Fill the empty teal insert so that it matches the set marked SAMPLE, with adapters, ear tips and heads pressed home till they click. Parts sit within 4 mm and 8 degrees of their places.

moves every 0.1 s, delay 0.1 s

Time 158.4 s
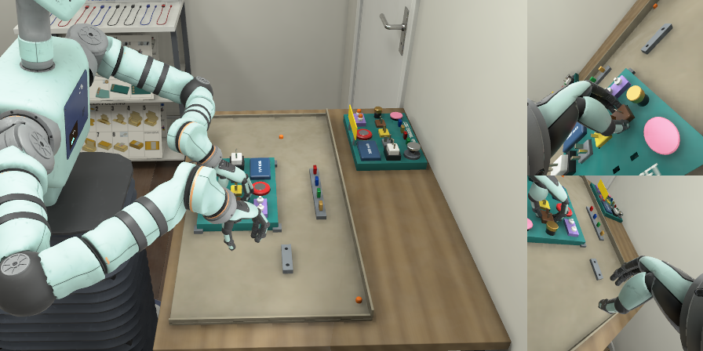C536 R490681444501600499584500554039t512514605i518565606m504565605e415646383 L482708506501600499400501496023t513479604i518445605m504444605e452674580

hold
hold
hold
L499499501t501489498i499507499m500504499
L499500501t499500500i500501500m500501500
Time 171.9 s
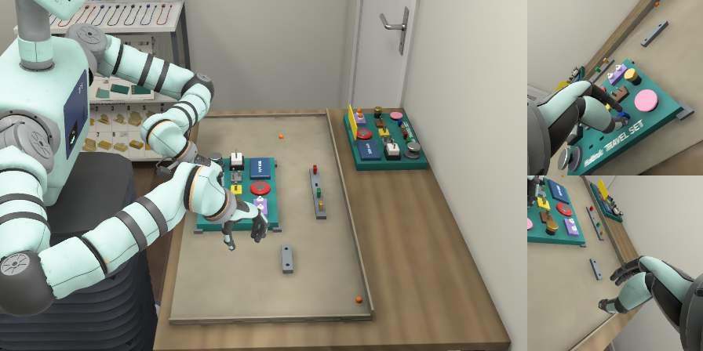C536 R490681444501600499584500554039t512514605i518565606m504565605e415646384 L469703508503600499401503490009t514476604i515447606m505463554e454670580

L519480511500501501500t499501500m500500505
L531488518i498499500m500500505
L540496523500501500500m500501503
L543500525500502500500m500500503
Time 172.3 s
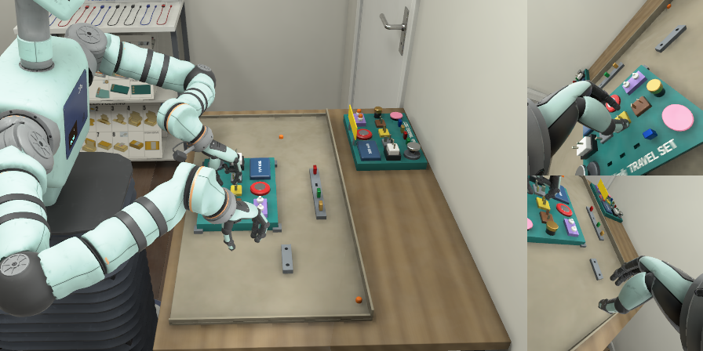C536 R490681444501600499584500554039t512514605i518565606m504565605e415646384 L482698515501600500400501491012t513477604i513444605m505463561e453668588

L543501526500502500500
L542502525500501500500
L541501524500501500500
L542500524500502500500
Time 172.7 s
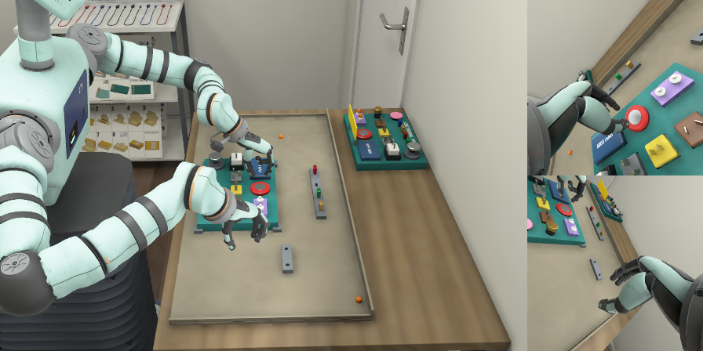C536 R490681444501600499584500554039t512514605i518565606m504565605e415646383 L501699526500600500400500493012t513477604i513444605m505463562e452666595

L542500524
L543502524499501500500
L543503524499502500500
L541503524
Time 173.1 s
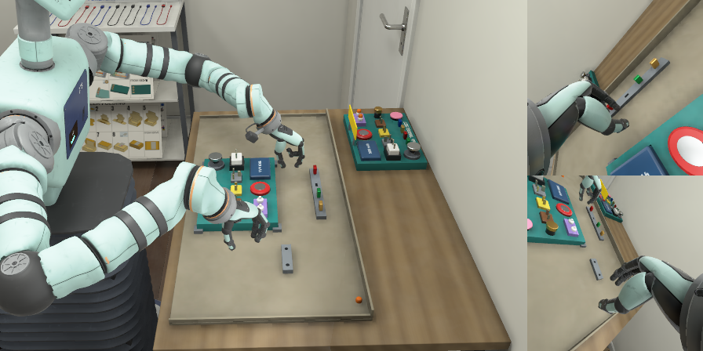C536 R490681444501600499584500554039t512514605i518565606m504565605e415646383 L520701536498600500400498496012t513477604i513444605m505463562e452664596

L536503521500501500500
L525506514
L514508508
L505505504
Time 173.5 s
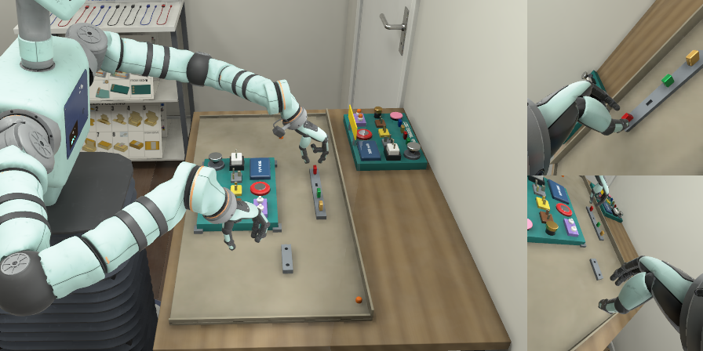C536 R490681444501600499584500554039t512514605i518565606m504565605e415646383 L532704543498600500400498497012t513477604i513444605m505463562e454662594

hold
hold
hold
L499504501
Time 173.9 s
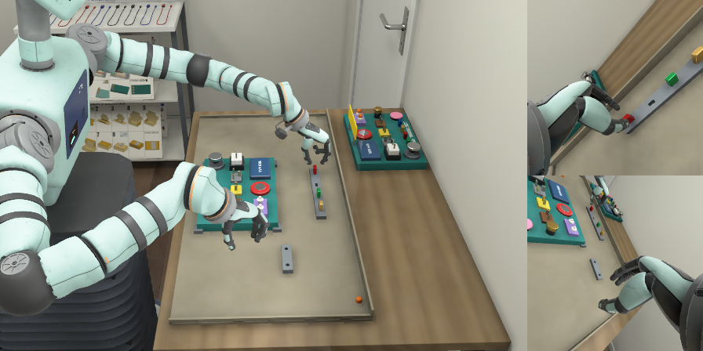C536 R490681444501600499584500554039t512514605i518565606m504565605e415646383 L533704543498600500400498497012t513477604i513444605m505463562e454663594

L498508501
L497510502
L497510501500500499500
L498506501
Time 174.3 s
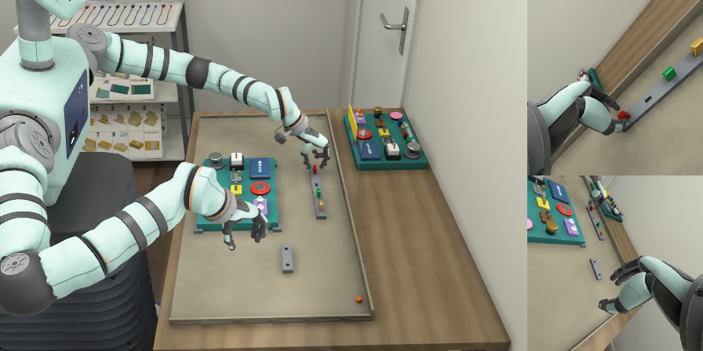C536 R490681444501600499584500554039t512514605i518565606m504565605e415646383 L532709543499600500400499497012t513477604i513444605m505463562e453665594

hold
hold
Lt500498500i500503500
Lt500495500i500505500
Li501505500
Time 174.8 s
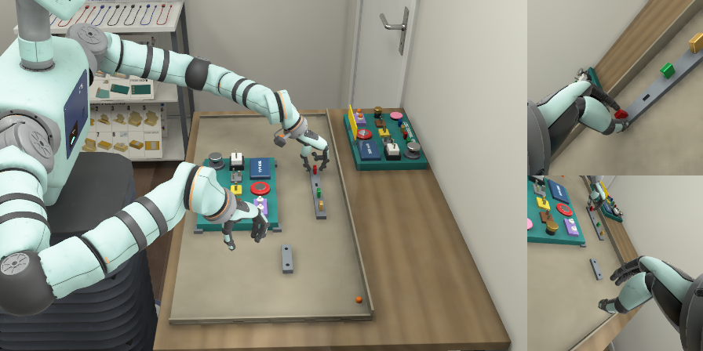C536 R490681444501600499584500554039t512514605i518565606m504565605e415646383 L532710543499600500400499497009t513476604i513446605m505463562e453665594

Lt500496500i501506500
Lt500496500i501505500
Lt500496500i500505500
Lt499496500i500506500
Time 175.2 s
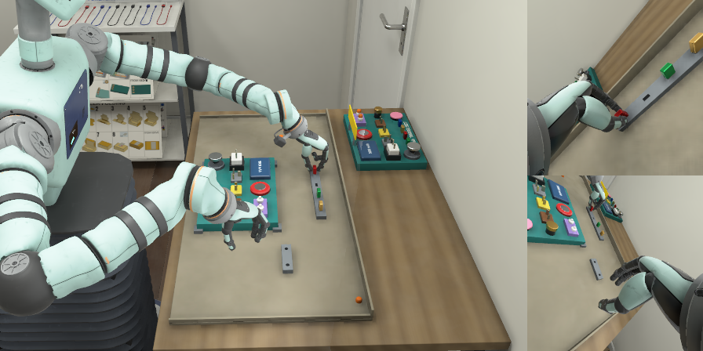C536 R490681444501600499584500554039t512514605i518565606m504565605e415646383 L532710543499600500400499497001t513471605i514451606m505463562e453665594

Lt500498499i500503499
Lt500494498i501507497m500500499
Lt501490496i502511494m500500497
Lt501489496i502511494
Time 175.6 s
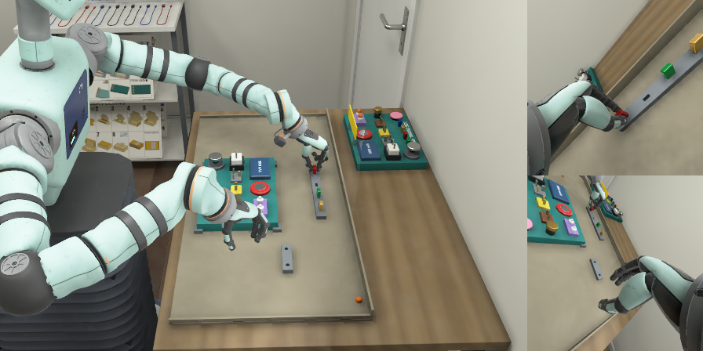C536 R490681444501600499584500554039t512514605i518565606m504565605e415646383 L532710543499600500400499497000t513471604i513453606m505463561e453665594

Lt501487496i502512495m500500497
Li502512496m500500497
hold
Lt502489497m500500497
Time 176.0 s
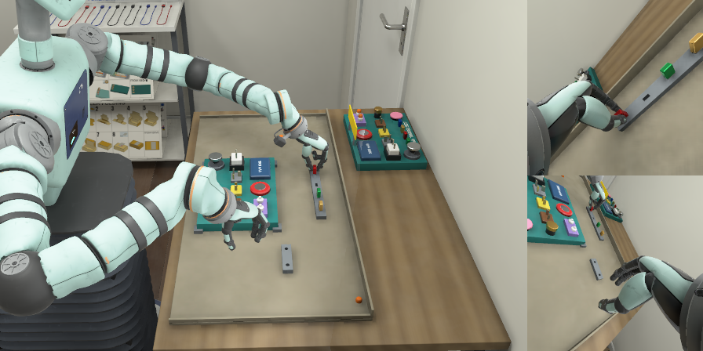C536 R490681444501600499584500554039t512514605i518565606m504565605e415646383 L532710543499600500400499497000t512469604i513453606m505463557e453665594

L499492501
L497484500
L487481497m500500498
L476482494501500499500
